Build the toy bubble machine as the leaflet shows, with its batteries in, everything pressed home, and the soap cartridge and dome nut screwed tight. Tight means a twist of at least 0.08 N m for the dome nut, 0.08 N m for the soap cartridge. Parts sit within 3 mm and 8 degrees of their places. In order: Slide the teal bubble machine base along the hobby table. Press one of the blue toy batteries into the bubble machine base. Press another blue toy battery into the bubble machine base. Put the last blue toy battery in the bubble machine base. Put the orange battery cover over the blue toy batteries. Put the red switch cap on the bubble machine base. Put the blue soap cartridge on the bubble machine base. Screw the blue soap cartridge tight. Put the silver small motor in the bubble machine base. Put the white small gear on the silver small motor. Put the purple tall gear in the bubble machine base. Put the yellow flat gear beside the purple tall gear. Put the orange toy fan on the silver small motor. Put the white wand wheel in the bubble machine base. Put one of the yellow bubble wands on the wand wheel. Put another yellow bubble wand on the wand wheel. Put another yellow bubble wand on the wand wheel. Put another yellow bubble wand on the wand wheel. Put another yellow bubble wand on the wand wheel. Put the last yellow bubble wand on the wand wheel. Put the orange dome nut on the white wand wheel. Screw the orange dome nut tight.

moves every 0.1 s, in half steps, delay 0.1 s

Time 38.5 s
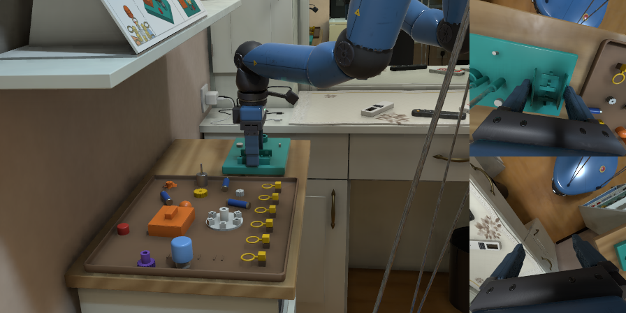C521 R584589632500600500452500412094e619551563 L504618555500600500485500401069e551547491

L502478499
L497472492500512500460
L487474481500532500500
L473480461500554500500
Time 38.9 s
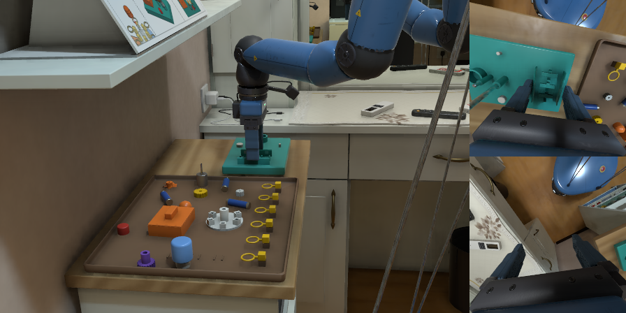C521 R584589632500600500452500412094e619551563 L504614554500600500481500402055e552547490

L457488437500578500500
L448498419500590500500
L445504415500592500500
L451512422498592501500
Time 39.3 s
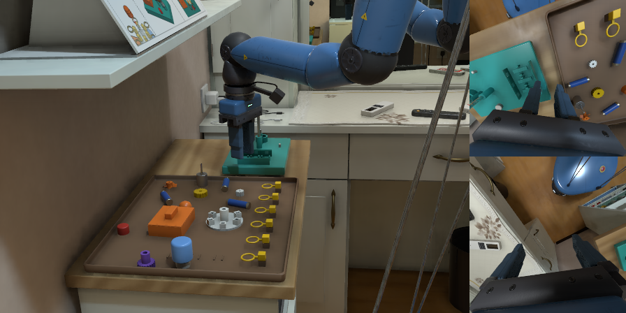C521 R584589632500600500452500412094e619551563 L495611542500600501434501425029e552548485

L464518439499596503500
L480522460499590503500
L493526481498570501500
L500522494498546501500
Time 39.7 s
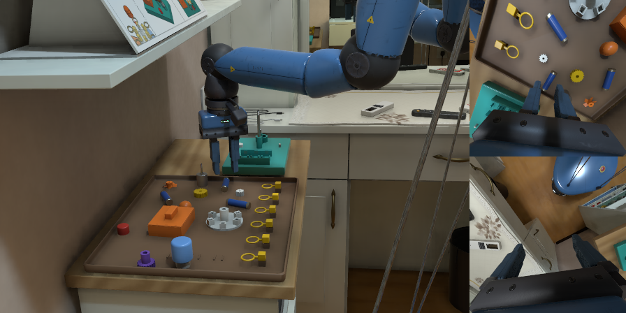C521 R584589632500600500452500412094e619551563 L487615528500600501401500485029e552549480

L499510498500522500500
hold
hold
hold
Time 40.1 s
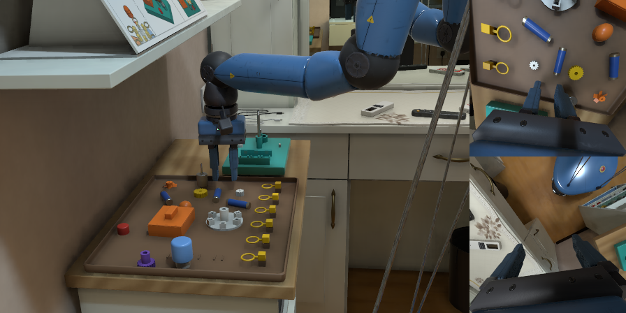C521 R584589632500600500452500412094e619551563 L487618527501600500400500507029e551549480

hold
L501492496
L498486488501500502493
L491490469
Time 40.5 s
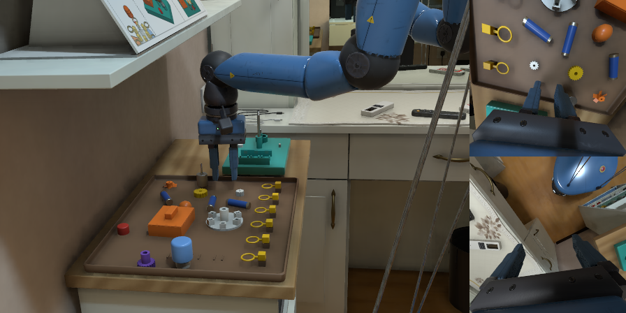C521 R584589632500600500452500412094e619551563 L487617527500600500400500507029e551549480

L484496455
L484500455
L487502462
L492508477
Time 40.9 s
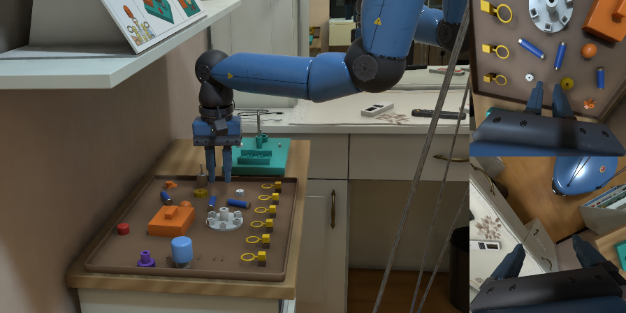C521 R584589632500600500452500412094e619551563 L484616518500600501400500507022e553550477

L497512492
hold
hold
hold
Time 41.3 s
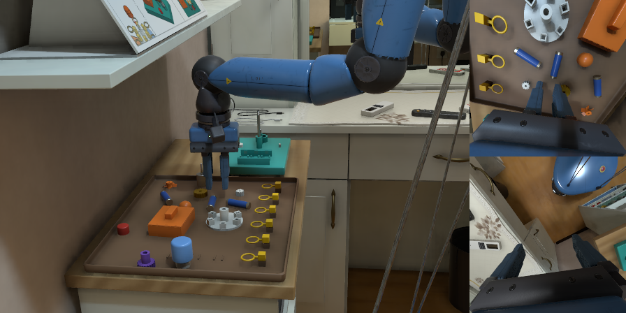C521 R584589632500600500452500412094e619551563 L483618516500600501400500507022e553550477

hold
hold
L498492494499502498500
L497486484499502498507
L491488467500502500500
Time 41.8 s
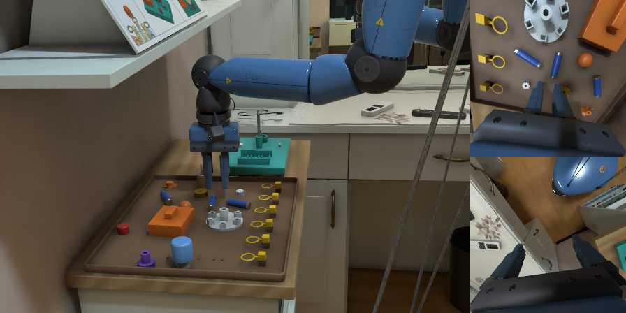C521 R584589632500600500452500412094e619551563 L483617515500600500400500507022e553550476

L487496451
L489506455500502500500
L491514469
L495510485
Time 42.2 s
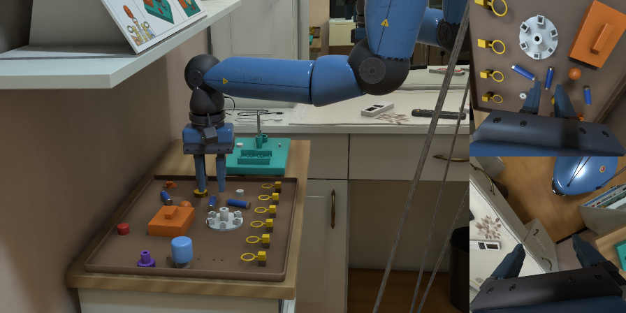C521 R584589632500600500452500412094e619551563 L481616507500600501400500509029e554550475

hold
L501500502
hold
hold
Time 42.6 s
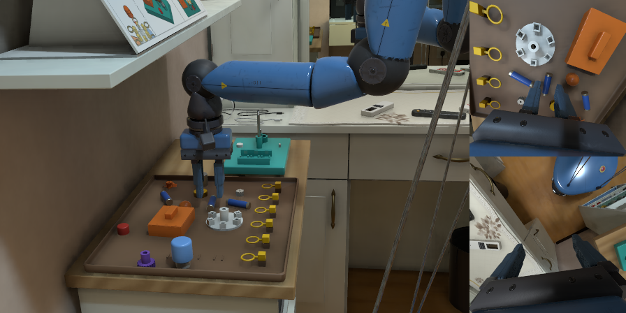C521 R584589632500600500452500412094e619551563 L480618505500600500400500509029e554550474

hold
L502508499
L502518499
L502520499
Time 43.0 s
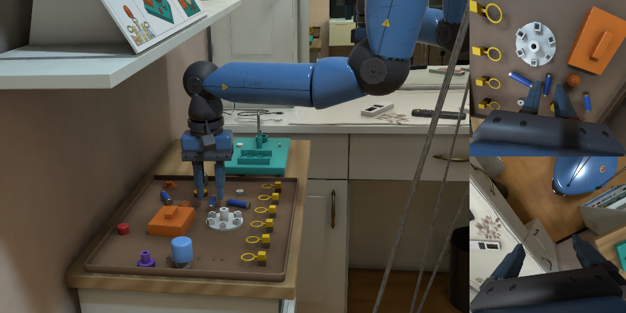C521 R584589632500600500452500412094e619551563 L481619505500600500400500509029e554550474

L502518499500500500471
hold
L500502500
hold
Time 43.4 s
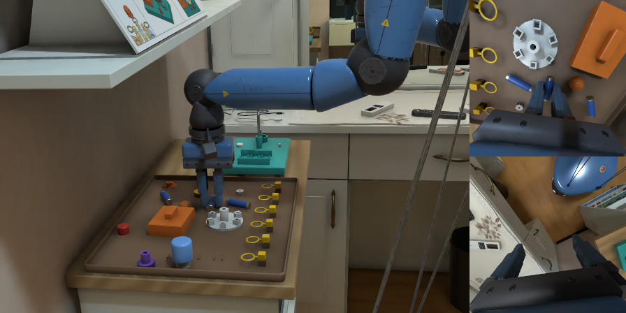C521 R584589632500600500452500412094e619551563 L481622505500600500400500509014e553550474

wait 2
L501498502
L504488505
L508478510
L517472530500502500500
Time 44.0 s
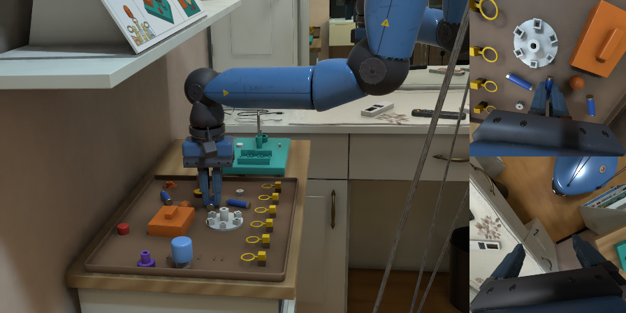C521 R584589632500600500452500412094e619551563 L481621506500600500400500509013e554550474

L527470554
L537468580500504500500
L543468599500506500500
L546472607500506500500
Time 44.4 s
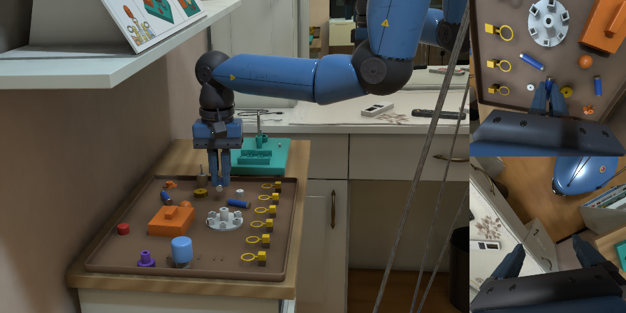C521 R584589632500600500452500412094e619551563 L487615517500600500401500511013e555550476

L545478611
L545486609501504497500
L544492601
L537498582502502499500
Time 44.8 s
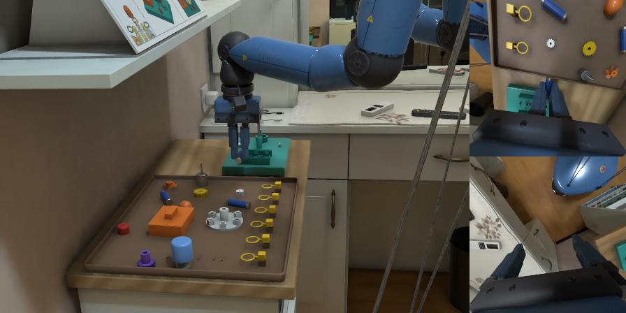C521 R584589632500600500452500412094e619551563 L498610543500600499401500515013e552548486

L528502562
L517510536
L510516516
L504512505
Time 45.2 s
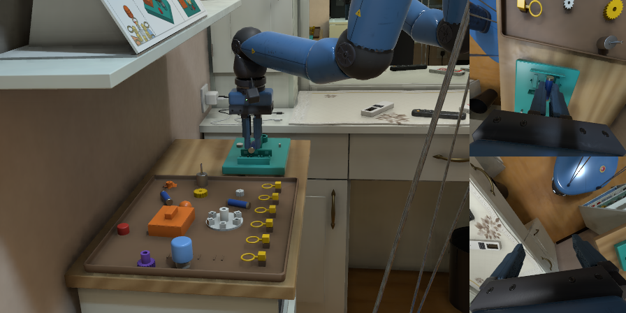C521 R584589632500600500452500412094e619551563 L503611555500600500401500515013e551547491

hold
hold
hold
hold
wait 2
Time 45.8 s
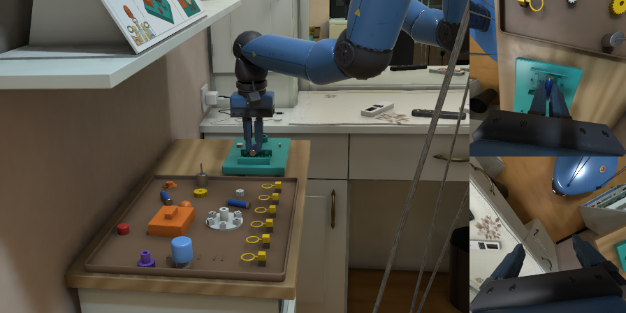C521 R584589632500600500452500412094e619551563 L503613555500600500401500515013e551547491

L502504499
L504510499
L502514499
L500514500
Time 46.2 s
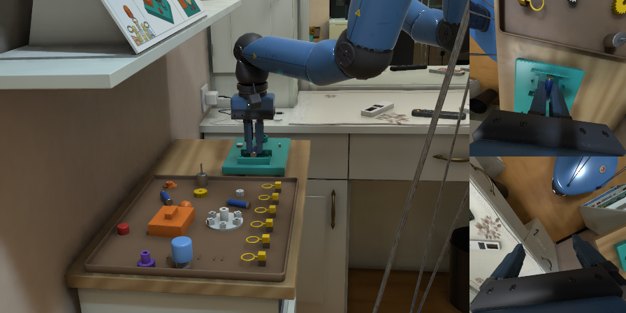C521 R584589632500600500452500412094e619551563 L504615555500600500401500515013e551547491

L500508500
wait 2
L501504502500500500514
L501504502499502498503
L500496500
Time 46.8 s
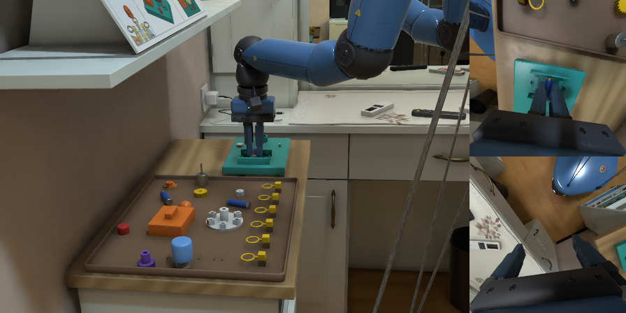C521 R584589632500600500452500412094e619551563 L504615555500600500401500515013e551547491

L502486499500500500500
L502480499
hold
hold
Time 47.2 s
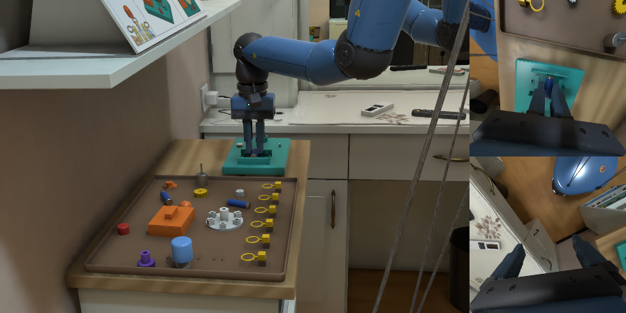C521 R584589632500600500452500412094e619551563 L504613555500600500401500516016e551547491

L500500500500500500492
hold
L498500501
L498506501
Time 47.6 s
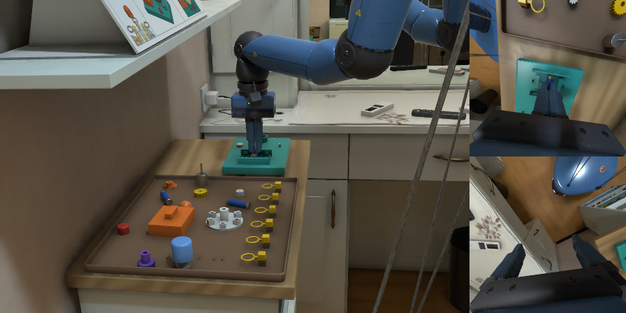C521 R584589632500600500452500412094e619551563 L504613555500600500401500516006e551547491

L500512500
L502516499
L503518501
L503514501
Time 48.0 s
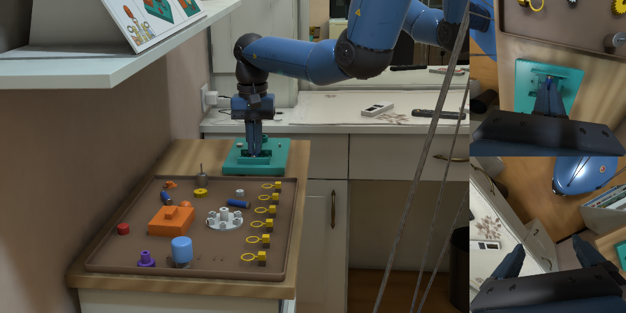C521 R584589632500600500452500412094e619551563 L504614555500600500401500516006e551547491

hold
hold
L500498500
L499486498500500500523
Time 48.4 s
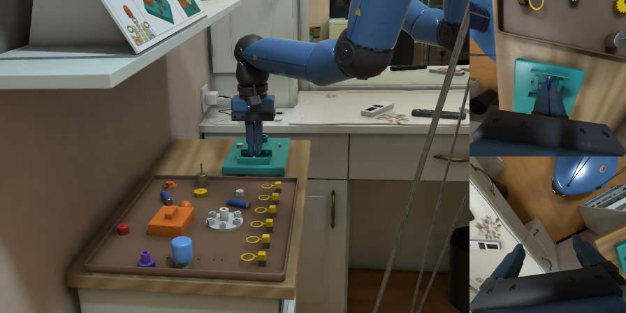C521 R584589632500600500452500412094e619551563 L504615555500600500401500516006e551546491

L490480489500496500500
L479480476500490500500
L463480456500484500500
L450480435500476500500
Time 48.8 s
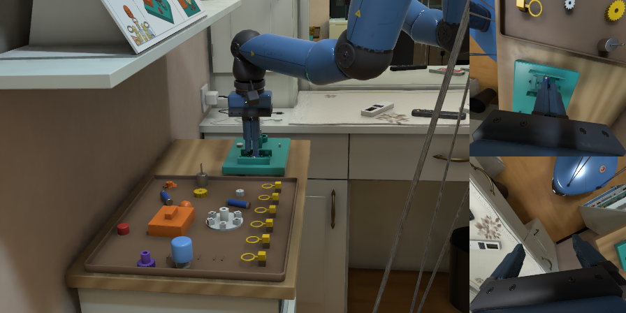C521 R584589632500600500452500412094e619551563 L501611552500600500401500511010e551547489

L441482417500466500500
L436490408500460500500
L423502413500464500500
L412514423500470500500
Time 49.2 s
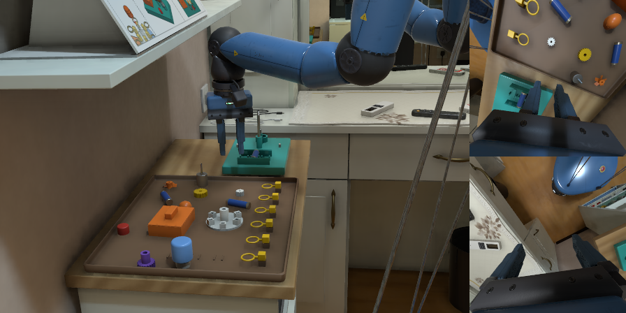C521 R584589632500600500452500412094e619551563 L487608533500600501401500485029e549548483

L405522434498474501500
L403526441498478501500
L411526451499482503500
L427526460499486503500
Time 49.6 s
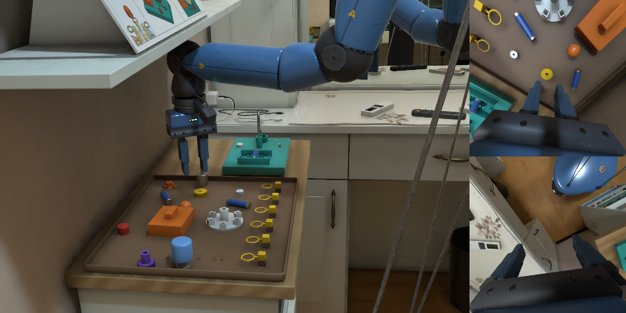C521 R584589632500600500452500412094e619551563 L467613519501600500406501467029e536544484

L450524473500492500500
L469518485500496500500
L485510495
hold
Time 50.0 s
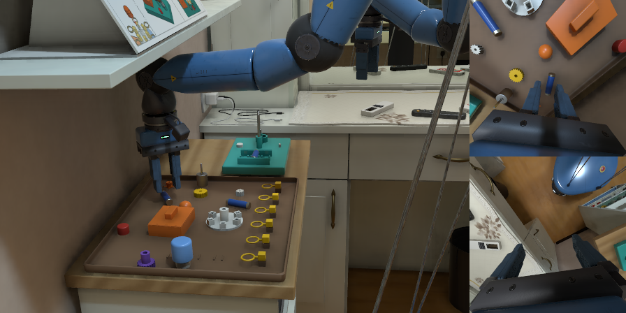C521 R584589632500600500452500412094e619551563 L457618514501600500408501461029e528540484

hold
hold
hold
L499508498
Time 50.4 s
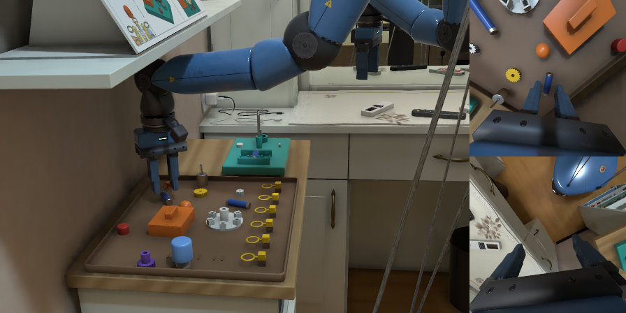C521 R584589632500600500452500412094e619551563 L457618514500600500408500461029e528541484

L501516497
L502520499
L502520499500500500471
hold
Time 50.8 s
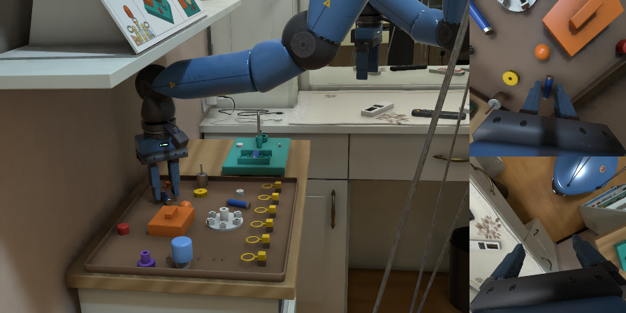C521 R584589632500600500452500412094e619551563 L457622513501600500408501461029e528540485

L502502499
hold
hold
L500500500
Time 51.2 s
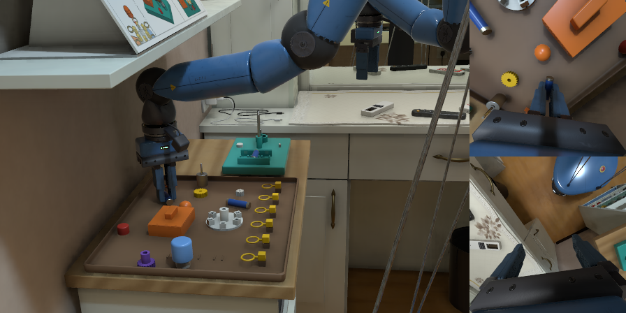C521 R584589632500600500452500412094e619551563 L457622513501600500408501461013e528540485

L500498500
L503490501501502502500
L510480505
L529474509500504500500
L550472516499510498500
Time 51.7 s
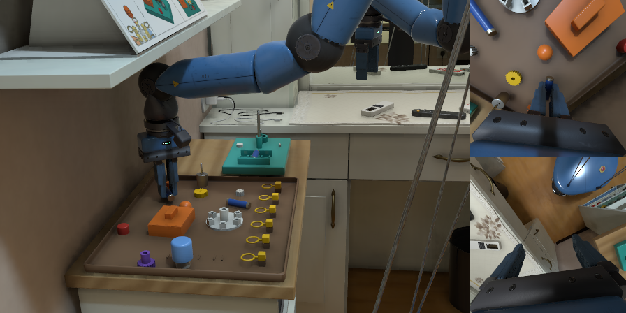C521 R584589632500600500452500412094e619551563 L458619514500600500407500462013e530541484

L572468530500514500500
L589466543500518500500
L595468554499520498500
L592472563499524498500
